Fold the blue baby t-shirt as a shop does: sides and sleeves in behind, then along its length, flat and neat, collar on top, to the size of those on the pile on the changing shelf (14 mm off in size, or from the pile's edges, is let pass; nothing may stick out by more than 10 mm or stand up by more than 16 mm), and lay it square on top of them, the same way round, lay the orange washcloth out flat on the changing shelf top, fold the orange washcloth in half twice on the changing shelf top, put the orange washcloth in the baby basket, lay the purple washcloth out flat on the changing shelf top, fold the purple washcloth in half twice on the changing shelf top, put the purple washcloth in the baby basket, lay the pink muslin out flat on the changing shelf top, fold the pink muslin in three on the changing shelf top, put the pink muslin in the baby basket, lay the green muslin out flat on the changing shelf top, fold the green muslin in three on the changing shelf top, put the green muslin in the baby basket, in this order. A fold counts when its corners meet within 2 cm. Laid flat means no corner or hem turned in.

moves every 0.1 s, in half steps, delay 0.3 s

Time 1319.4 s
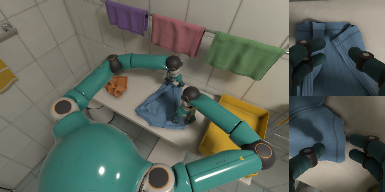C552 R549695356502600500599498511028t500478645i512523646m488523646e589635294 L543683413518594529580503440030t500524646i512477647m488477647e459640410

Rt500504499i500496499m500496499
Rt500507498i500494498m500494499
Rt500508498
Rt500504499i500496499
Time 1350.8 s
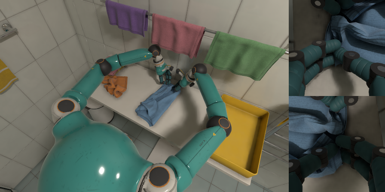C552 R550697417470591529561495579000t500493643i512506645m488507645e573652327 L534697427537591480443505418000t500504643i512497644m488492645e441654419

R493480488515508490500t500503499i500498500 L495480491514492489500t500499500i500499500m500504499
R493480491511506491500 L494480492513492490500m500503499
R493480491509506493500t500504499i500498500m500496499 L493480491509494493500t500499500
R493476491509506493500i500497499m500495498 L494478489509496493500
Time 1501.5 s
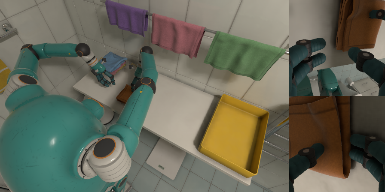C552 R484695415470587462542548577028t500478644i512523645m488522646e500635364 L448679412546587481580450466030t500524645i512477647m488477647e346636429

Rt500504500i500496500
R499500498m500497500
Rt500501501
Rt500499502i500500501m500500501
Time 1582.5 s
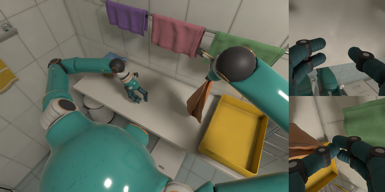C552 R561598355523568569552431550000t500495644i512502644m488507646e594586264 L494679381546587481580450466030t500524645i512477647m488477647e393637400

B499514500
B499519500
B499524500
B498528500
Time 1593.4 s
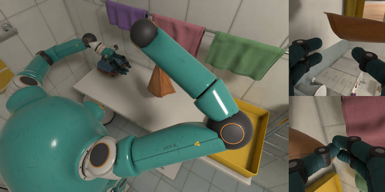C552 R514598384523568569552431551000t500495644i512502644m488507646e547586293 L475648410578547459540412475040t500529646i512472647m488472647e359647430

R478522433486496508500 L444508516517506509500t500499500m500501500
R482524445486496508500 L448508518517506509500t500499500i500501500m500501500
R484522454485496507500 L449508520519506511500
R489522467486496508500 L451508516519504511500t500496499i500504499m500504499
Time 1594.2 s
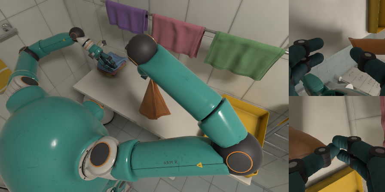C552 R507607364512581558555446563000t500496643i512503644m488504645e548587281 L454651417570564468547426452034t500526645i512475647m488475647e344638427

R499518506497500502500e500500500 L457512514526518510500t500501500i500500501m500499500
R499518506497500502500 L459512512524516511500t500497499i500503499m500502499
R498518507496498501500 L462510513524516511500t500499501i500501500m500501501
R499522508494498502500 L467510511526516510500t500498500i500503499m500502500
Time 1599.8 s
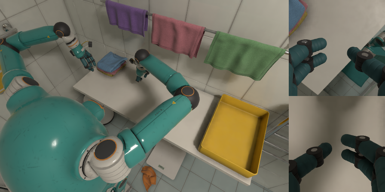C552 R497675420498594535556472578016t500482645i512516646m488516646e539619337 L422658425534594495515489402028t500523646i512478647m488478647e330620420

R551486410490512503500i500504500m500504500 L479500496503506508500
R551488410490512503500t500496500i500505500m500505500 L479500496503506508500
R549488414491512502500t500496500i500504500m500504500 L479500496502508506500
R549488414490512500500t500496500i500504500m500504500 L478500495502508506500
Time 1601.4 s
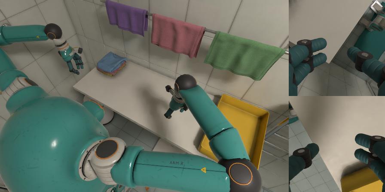C552 R535664351500599513579492561049t500467645i512532647m488532647e553604272 L405659421516599499497499400028t500523646i512478647m488478647e322604409

hold
hold
L502500499
hold
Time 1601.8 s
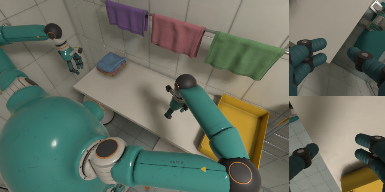C552 R535664351500599512579492561049t500466645i512532647m488533647e553604272 L405659421516599498497499400028t500523646i512478647m488478647e322604409

hold
hold
B496500500
B484500500
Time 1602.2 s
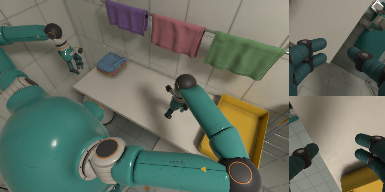C552 R535664351500599512579492561049t500466645i512532647m488533647e553604272 L405659421516599498497499400028t500523646i512478647m488478647e322605409

B468500500
B455500500
L493496491 B447500500
R498498497 B447500500
B454500500
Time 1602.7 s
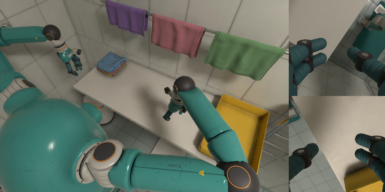C552 R530665345500599512579493561049t500466645i512532647m488533647e546604262 L400660415516599498497498400028t500523646i512478647m488478647e315605400

B467500500
B484500500
hold
hold
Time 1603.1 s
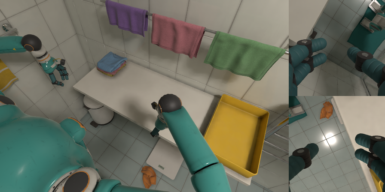C552 R518664328500599513579492561049t500466645i512532647m488533647e536604249 L388659397516599499497499400028t500523646i512478647m488478647e305604386

hold
hold
hold
hold
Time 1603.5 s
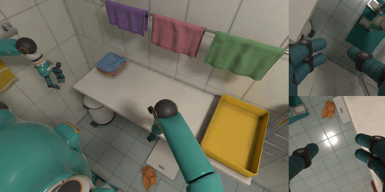C552 R517665325500599512579493561049t500466645i512532647m488533647e534604246 L386659395516599498497499400028t500523646i512478647m488478647e303604383

hold
hold
hold
R501522469497510500500t500499500i500502500m500502500 L487518493501500504500
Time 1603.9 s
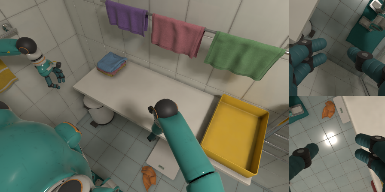C552 R516664325500599513579492561049t500466645i512532647m488533647e534604246 L386659395516599498497499400028t500523646i512478647m488478647e303604383

R501546440496520501500t500497500i500503500m500503500 L476538486502500509500
R501558428493524501500 L472546481502502512500
R500560433493522501500t500497500i500503500m500503500 L473542483500502510500
R499564442494522499500 L474542487500500510500
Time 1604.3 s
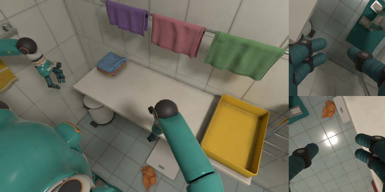C552 R516666323500599512581493559050t500466645i512533647m488533647e534604244 L385661394515599499497499400028t500523646i512478647m488478647e303602381

R499564450494522499500t500497500i500503500m500503500 L478540489502500512500
R496568460494524502500t500498500m500502500 L481536489500500510500
R495570471494522502500t500498500i500502500m500502500 L483534491500500510500
R492574481496520501500 L485532491
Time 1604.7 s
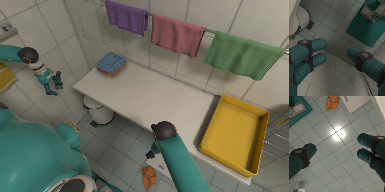C552 R516679308502600507590495544056t500463645i512536647m488536646e531604233 L379670391507600499497500400028t500523646i512478647m488478647e303597378

R492578486497518500500t500498500i500502500m500502500 L489530493
R491580489498516501500 L489526493
R491582492498514501500t500498500i500502500m500502500e514534524 L489526493
R492586493498514501500 L489528493
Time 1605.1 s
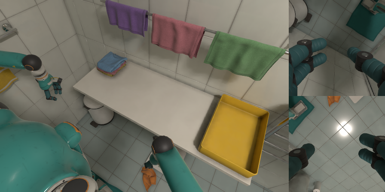C552 R515697301502600503596498527061t500461645i512538647m488538646e532610234 L375679389500600500496500400028t500523646i512478647m488478647e302604381

R493586495500516500500t500498500i500502500m500502500 L491526495500502500500
R491592495498516501500 L491524495
R489594496498516501500t500498500i500502500m500502500 L493522495
R489598499500516500500 L495520497e494524502
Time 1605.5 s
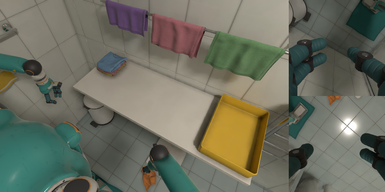C552 R513715299501600501599499517064t500459645i512540647m488540646e535620239 L373685387500600500496500400028t500523646i512478647m488478647e302603380

R490600500500516500500i500502500m500502500 L496520498
R488604504500516500500t500499500 L496518498
R489598506500514500500 L499514498
R492562503500508500500 L499508498
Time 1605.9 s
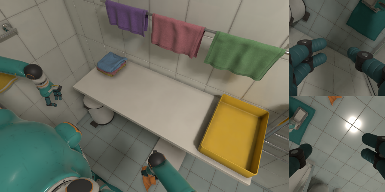C552 R511733298501600500600499506068t500457645i512541647m488542646e536630244 L371689386500600500496500400028t500523646i512478647m488478647e301605381

hold
L500500500
hold
R500500500
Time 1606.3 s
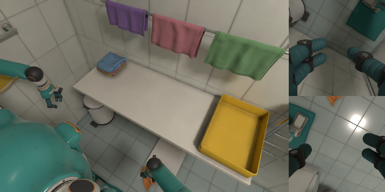C552 R509752299500600500600500497069t500456645i512543647m488543646e535645249 L371692386500600500496500400028t500523646i512478647m488478647e300608381

hold
hold
hold
L500500503
hold
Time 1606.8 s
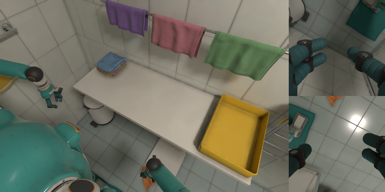C552 R509752299501600500600499497069t500456645i512543647m488543646e535645249 L371692386500600500496500400028t500523646i512478647m488478647e300609381

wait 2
R499504498 L499504498
R496516495498500501500e503518498 L499516498498500501500e501520504
R495532494497500502500e506538495 L504528502e513506507
R497544492e508554491 L508542501498500501500e521510514
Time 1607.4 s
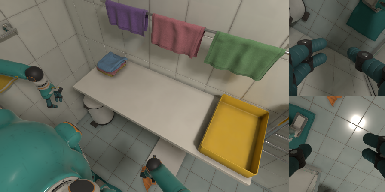C552 R509752299501600500600499497069t500456645i512543647m488543646e535645249 L371692386500600500496500400028t500523646i512478647m488478647e300609381

R502544499500500500500e507556489 L501566492492502506500e533516525
R500552500e504562492 L489594483486500511500e550514537
R501548502e505556493 L489586486487500510500e536534533
R501540502e506548495 L494568489489500506500e512560521
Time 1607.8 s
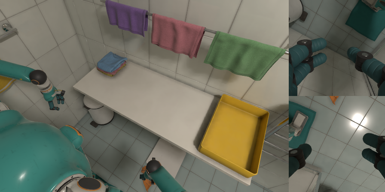C552 R508760298499600498600501497069t500456645i512543647m488543646e535653248 L371700386499600498496498400028t500523646i512478647m488478647e302611383

R501536502e506544495 L494560489491500505500e504562515
R501538502e503546495 L491562489492500506500e510556515
R501538502e503546495 L493560491492500506500e510554515
R501540502502502499500e503546495 L494558492494500505500e507554512
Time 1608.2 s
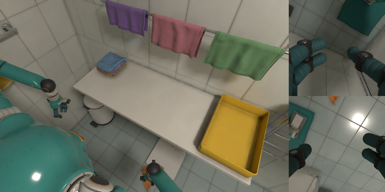C552 R508770298499600498600501497069t500456645i512543647m488543646e537665247 L369717383492599489497488401028t500523646i512478647m488478647e309619389

R501540502e501546494 L495554491495500504500e503554510
R502538503e501544494 L495550491494500502500e501554507
R501538502e501542494 L495548494494500502500e502550509
R501536502e501540494 L495544494495500504500e503546508
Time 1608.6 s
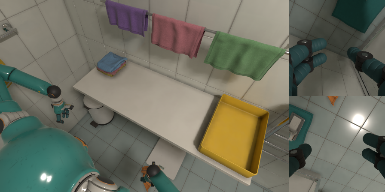C552 R509779298500600499600500496069t500456645i512543647m488543646e537678246 L367732381487598483497483402028t500523646i512478647m488478647e312633393

R501538502e501544494 L495546494495500504500e507542509
R501538502e499544493 L495546494495500504500e506544508
R502536503502500499500e499544493 L496542495497500502500e501548504
R502532503e498540491 L496536495497500502500e489556499
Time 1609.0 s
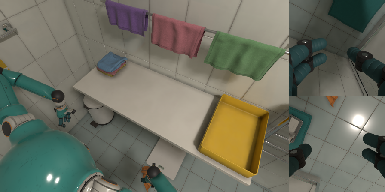C552 R509788299500600499600500496069t500456645i512543647m488543646e537687245 L366742379485597479498478402028t500523646i512478647m488478647e313643395

R501522502e498532491 L498526497e482554494
R501508502e498518491 Le491530495
hold
hold
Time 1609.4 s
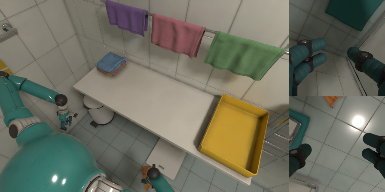C552 R509794299500600499600500496069t500456645i512543647m488543646e537694244 L365749378483596477498476403028t500523646i512478647m488478647e312651395

hold
hold
L500502500
R500506500 L500506500e500504500
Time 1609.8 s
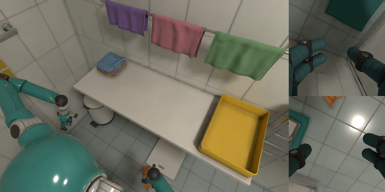C552 R510794299500600499600500496069t500456645i512543647m488543646e537696243 L365749378483596477498476403028t500523646i512478647m488478647e310655395

R500514500e498518494 L499514498e501512502
R499524498e497528492 L499524498498500501500e502522503
R499534498e498536494 L502532499e504530505
R500542500e498544497 L500542500e505534506
R500548500e498550497 L500550500e514530512
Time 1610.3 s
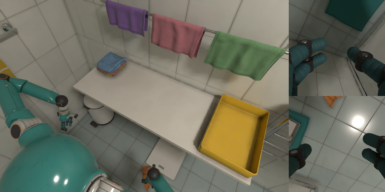C552 R509796299500600499600500496069t500456645i512543647m488543646e536700242 L365752378483596477498476403028t500523646i512478647m488478647e311657395

R499552498e498550497 L502552499e516530513
R500546500e500546500 L502546499e508536507
R500540500e502542499 L504540502500500497500e502538503
R500540500e502540499 L513536510502500496500e504534505
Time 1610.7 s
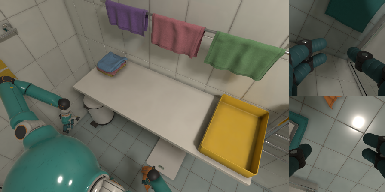C552 R509806299500600499600500496069t500456645i512543647m488543646e536710241 L365761378483596476498476403028t500523646i512478647m488478647e314664397

R500540500e503540500 L518532513503502495500e507534505
R500542500e503540500 L499542498497500502500e506538508
R500540497e503540500 L484550487492498506500e506540508
R499540498e504540502 L490550490494498505500e507544509
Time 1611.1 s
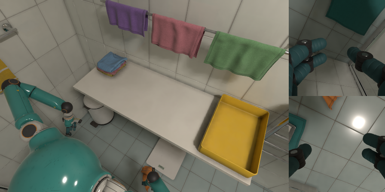C552 R509814299500600499600500496069t500456645i512543647m488543646e536717241 L366769379484596477498476403028t500523646i512478647m488478647e314670398

R500542500e504542502 L495550494495500504500e509546511
R501540502e504542502 L498548497495500504500e509548511
R500542500498500501500e504544502 L499552498495500504500e510550513
R500544500e504544502 L500554500497500502500e511550514
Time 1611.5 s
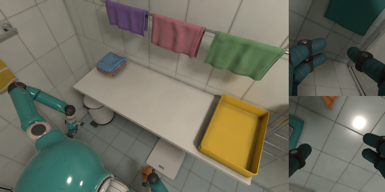C552 R509823299500600499600500496069t500456645i512543647m488543646e537726242 L365779378482595474499473404028t500523646i512478647m488478647e316679400

R500542500e504542502 L499552498497500502500e510548513
R500536500e507536502 L499546498494500502500e506546511
R500538500e507538502 L499546498494500502500e507548512
R501540502e507540502 L500548500497500502500e508548514
